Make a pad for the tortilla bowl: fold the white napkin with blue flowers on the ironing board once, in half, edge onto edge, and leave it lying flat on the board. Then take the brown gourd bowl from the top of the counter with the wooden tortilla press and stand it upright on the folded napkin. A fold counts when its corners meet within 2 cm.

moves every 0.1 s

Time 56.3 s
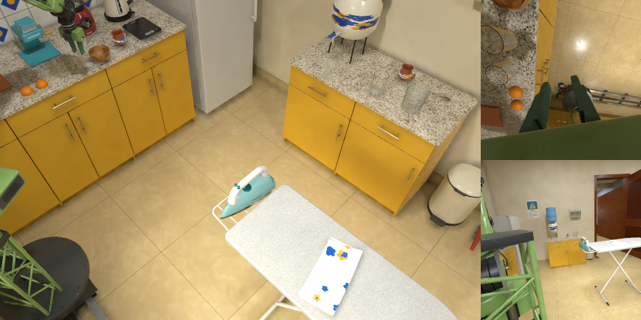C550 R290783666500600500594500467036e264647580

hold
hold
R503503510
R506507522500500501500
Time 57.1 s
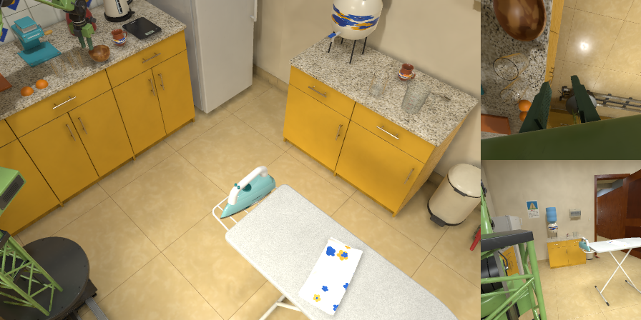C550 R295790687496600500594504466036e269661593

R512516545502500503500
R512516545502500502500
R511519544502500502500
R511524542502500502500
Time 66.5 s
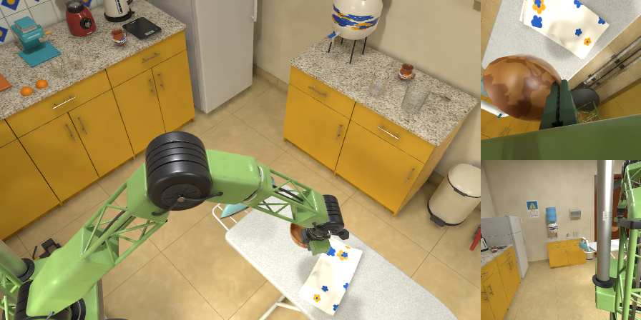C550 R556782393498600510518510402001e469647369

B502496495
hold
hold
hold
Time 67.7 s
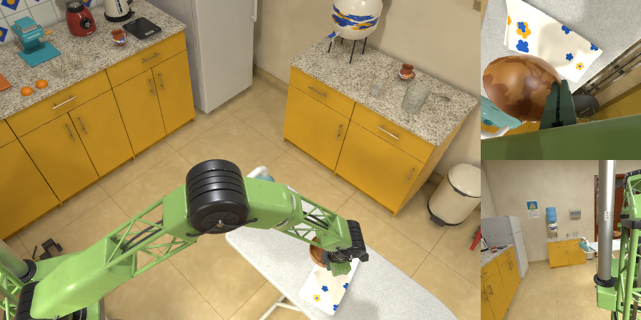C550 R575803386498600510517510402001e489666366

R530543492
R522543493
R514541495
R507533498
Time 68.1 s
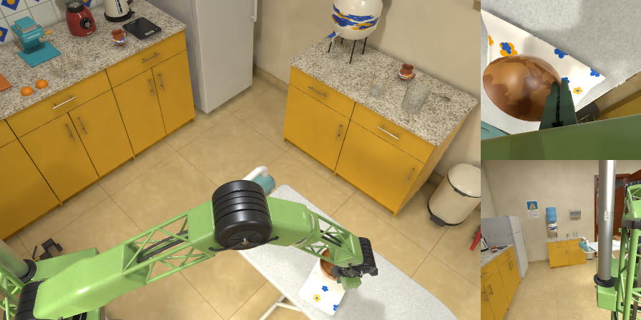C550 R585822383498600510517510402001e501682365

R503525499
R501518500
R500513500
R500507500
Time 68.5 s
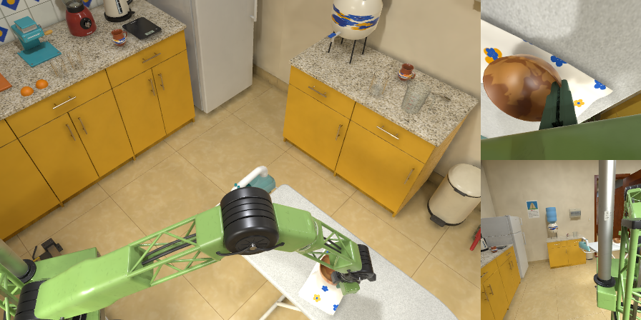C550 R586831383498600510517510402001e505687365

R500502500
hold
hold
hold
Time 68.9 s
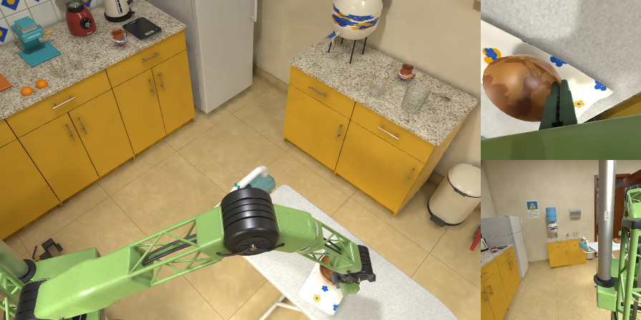C550 R586831383498599510517510402001e505688365

R500501500499500500510
R500501500499500500524
R500500500
R500496500
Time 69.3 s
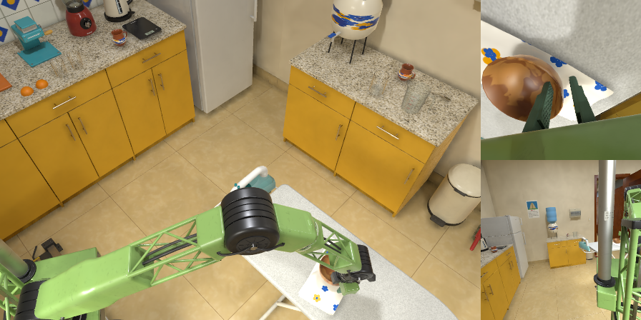C550 R586831383498600509517509402030e505688365

R500487499
R499477498
R496465496
R491456496
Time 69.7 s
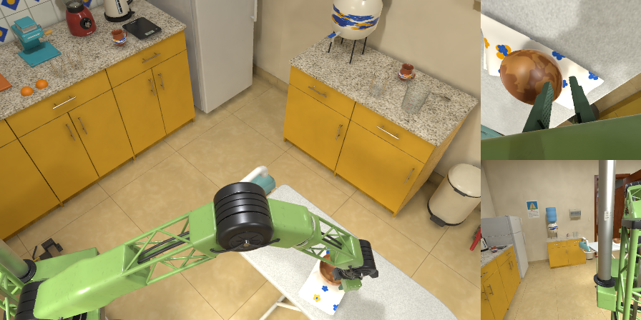C550 R585819382499600509517509402030e501681364

R481454496
R472456496
R469458497
R469461497
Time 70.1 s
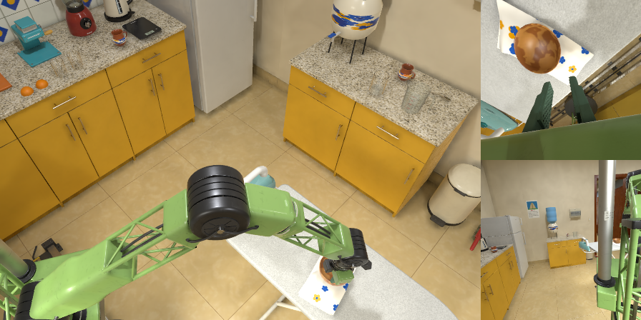C550 R575802381499600509517509402030e488664362

R474469498
R482477499
R491488500
hold
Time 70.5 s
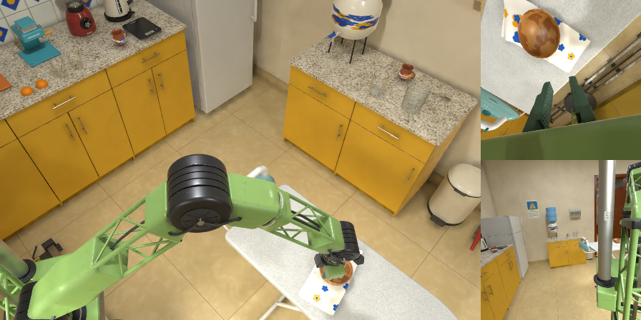C550 R566791380499600509517509402030e479654361

hold
hold
hold
hold
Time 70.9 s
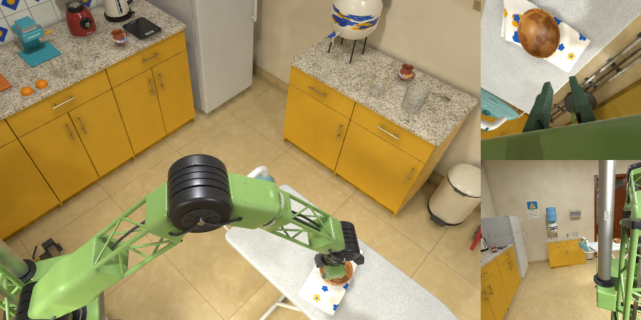C550 R566791380498600509517509402030e479654361

hold
hold
hold
hold
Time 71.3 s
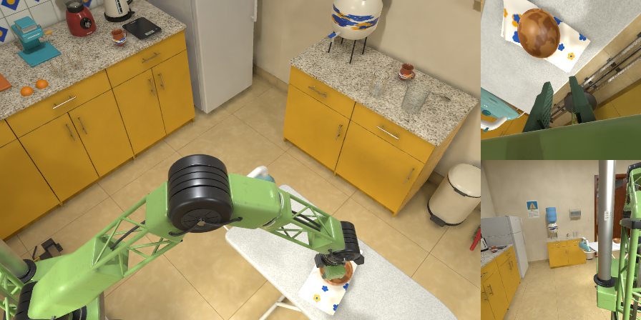C550 R566791380498600509517509402030e479654361

done
